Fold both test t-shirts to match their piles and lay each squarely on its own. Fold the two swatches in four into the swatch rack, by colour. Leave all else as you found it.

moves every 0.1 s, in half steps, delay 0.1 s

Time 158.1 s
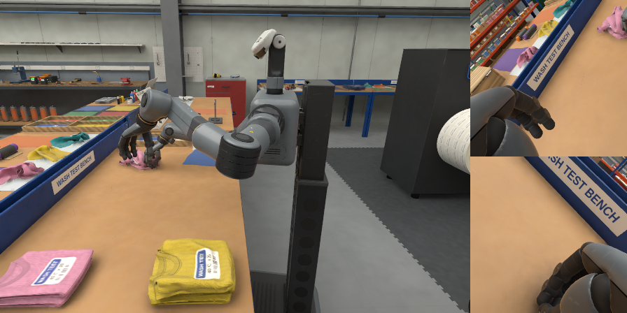C520 R393646610499600501405499467000t518544620i524556623m506557622r487540561e503611615 L423584481499600500588501452062t517493623i527414625m506413625r484414621e505555406

R498500500t501506498i500495499m500497500
Rt502512495i499492498m500494498r500501498
Rr500501498
Rt502516493i499490497m500492497
Rt503520490i499487495m500490495r500501499
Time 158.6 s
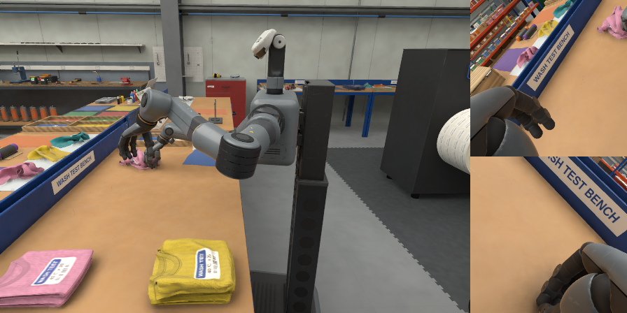C520 R393646610499600501405499467000t517545620i524554624m506555622r487541558e503611615 L423584481499600500588501452062t517493623i527414625m506413625r484414621e505555406

Rt503522489i499486494m500489495r500501499
Rm500489495r500501499
Ri499486494
Rt504522488m500488494
Rt504523488
Ri499485494
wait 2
R498502500i499485493m500488494
hold
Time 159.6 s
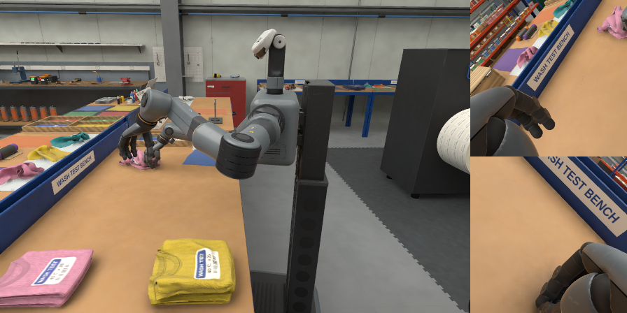C520 R393646610499600501405499467000t517546621i524553624m506554623r486543556e503611615 L423584481499600500588501452062t517493623i527414625m506413625r484414621e505555406

Rt504524488
R500500500
R502492498i499485493
R506482497t504524487m500487493
R511470493
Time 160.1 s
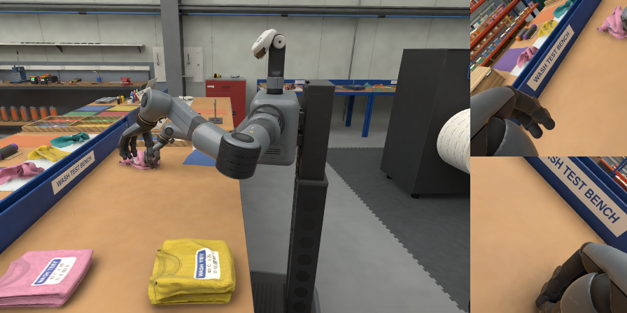C520 R393645610499600501405499467000t517546621i524554624m506554623r486543556e503611615 L423584481499600500588501452062t517493623i527414625m506413625r484414621e505556406

R513460489
R514458485i499484493
R512458483500500500500
R512458485498498504500
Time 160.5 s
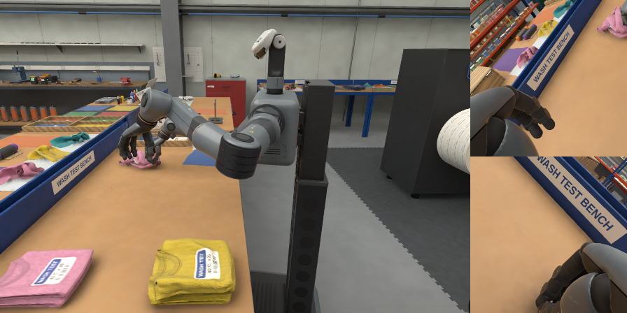C520 R395638608498600501405499467000t518546621i524554624m506553623r486543556e504611616 L423584481499600500588501452062t517493623i527414625m506413625r484414621e505555406

R514458487497498506500
R516458488497498508500
R514458485497498508500
R512462483497496508500
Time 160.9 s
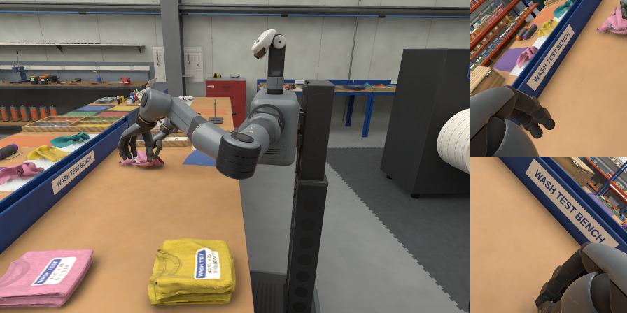C520 R398629604494600499406494466000t518546621i524554624m506552622r486543556e506612616 L423584481499600500588501452062t517493623i527414625m506413625r484414621e505555406

R512462481497496506500m500489494
R514462481497498506500
R514460481495498507500e505508493
R514462480495498507500
